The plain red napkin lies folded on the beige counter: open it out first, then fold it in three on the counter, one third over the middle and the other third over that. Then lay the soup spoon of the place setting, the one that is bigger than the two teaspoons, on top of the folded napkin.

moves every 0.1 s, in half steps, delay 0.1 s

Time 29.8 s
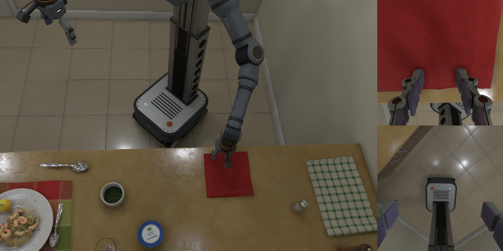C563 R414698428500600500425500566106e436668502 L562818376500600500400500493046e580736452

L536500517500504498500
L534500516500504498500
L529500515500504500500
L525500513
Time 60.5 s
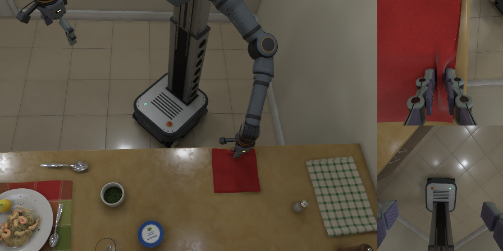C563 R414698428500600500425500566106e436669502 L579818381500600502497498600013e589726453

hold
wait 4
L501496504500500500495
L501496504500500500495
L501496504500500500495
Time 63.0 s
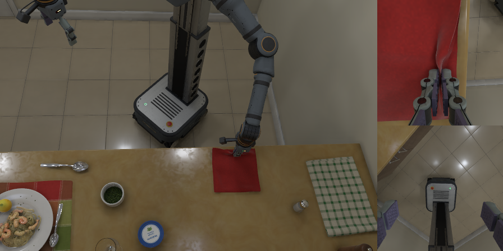C563 R414698428500600500425500566106e436669502 L579817381500600502497498600003e589726453

L500474500
L500474498
L502472498
L502474498
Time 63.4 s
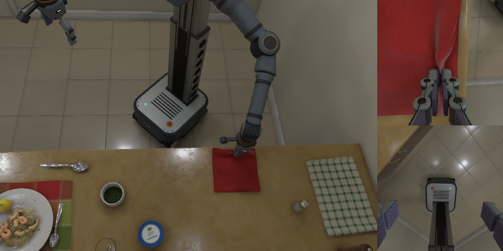C563 R414698428500600500425500566106e436669502 L579814380500600502497498600003e590723453

L502476500
L500480502
L500484502
hold
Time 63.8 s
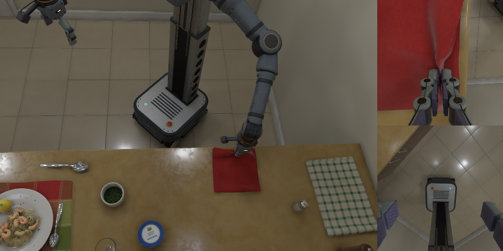C563 R414698428500600500425500566106e436669502 L579811379500600502497498600003e591720452

L501492504
hold
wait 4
L499494506
hold
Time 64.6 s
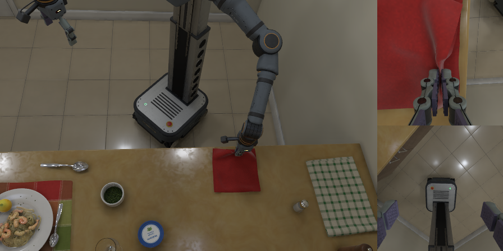C563 R414698428500600500425500566106e436669502 L579811379500600502497498600003e591719452

hold
hold
L500486502
L499476496502500500500
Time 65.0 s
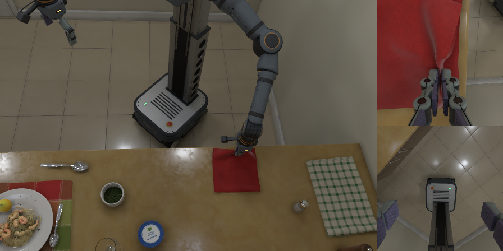C563 R414698428500600500425500566106e436669502 L579810379500600502497498600003e591719451

L500462490
L499448482504500499500
L501436473504500499500
L501428465
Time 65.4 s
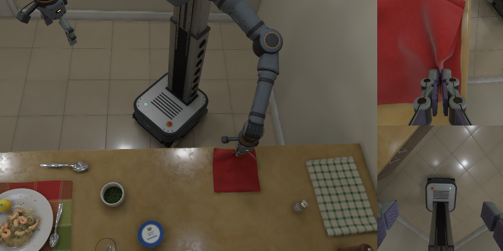C563 R414698428500600500425500566106e436669502 L579805376500600503497497600003e590718450

L502424459504500501500
L503424455502500500500
L503428451498500500500
L502430445492500500500
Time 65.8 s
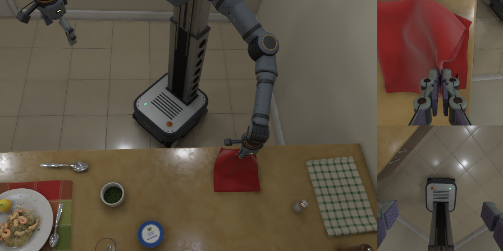C563 R414698428500600500425500566106e436669502 L580795369499600505497495600003e587719447

L501436441485500499500
L500438435479500498500
L499446433473500497500
L500452429467500498500
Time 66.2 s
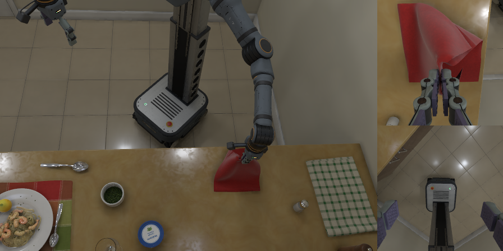C563 R414698428500600500425500566106e436668502 L580785360500600499497501600003e581720443

L502458426461500497500
L504464424457500498500
L502474426457500498500
L501484433461500499500
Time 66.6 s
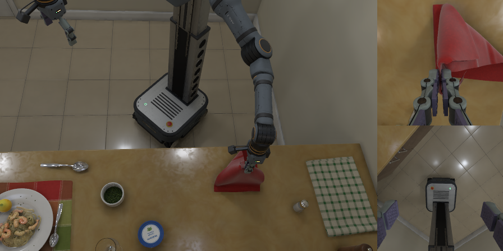C563 R414698428500600500425500566106e436668502 L580780348501598480497520598003e580719441

L502492445467500500500
L500496457475500499500
L501496473484500499500
hold
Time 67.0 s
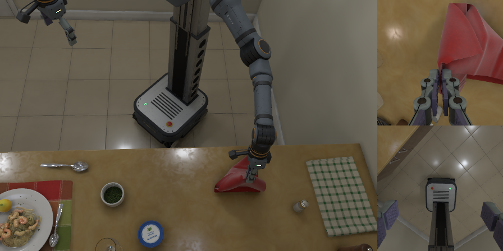C563 R414698428500600500425500566106e436668502 L580779339501594465497535594003e579720441

hold
hold
hold
hold
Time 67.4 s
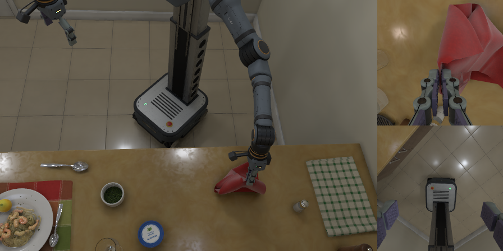C563 R414698428500600500425500566106e436668502 L580779337501593463497537593003e578720441

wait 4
L496496513502500498500
L494496520503500495500
L488494533508500490500
L484494542511498486500
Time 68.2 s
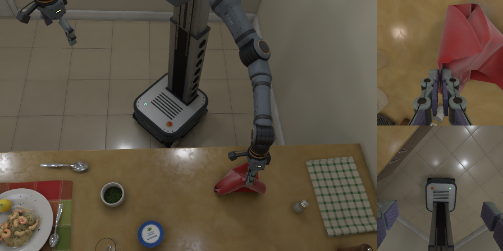C563 R414698428500600500425500566106e436668502 L580779338502593464497537593003e579720441

L478492553515498483500
L473492560519498480500
L469494563520498478500
L467496563522498477500
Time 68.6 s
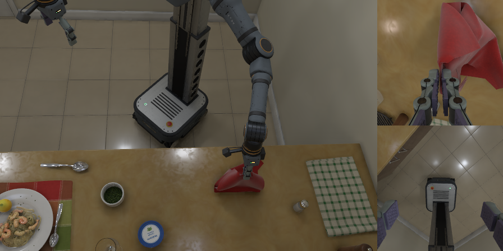C563 R414698428500600500425500566106e436668502 L577778344510595470499531595003e582719443

L465496564522496477500
L463496560522496477500
L462498558520496476500
L462500556518496476500
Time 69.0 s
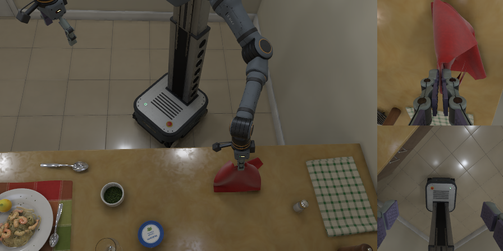C563 R414698428500600500425500566106e436668502 L572778352521596480501520598003e581722443

L460504557515494475500
L460508555515494475500
L457514553515494475500
L457518551513494475500
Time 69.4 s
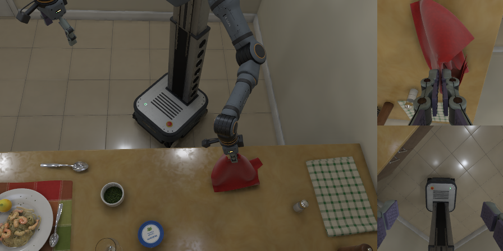C563 R414698428500600500425500566106e436668502 L566779360534593489501511599003e576728443

L458520549512496477500
L463518542510496480500
L470514534509496484500
L477510527508498488500
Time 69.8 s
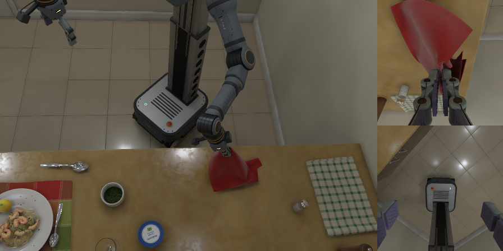C563 R414698428500600500425500566106e436668502 L560782367545589496499505600003e568736444

L485506517
L492502512
L497500507
hold
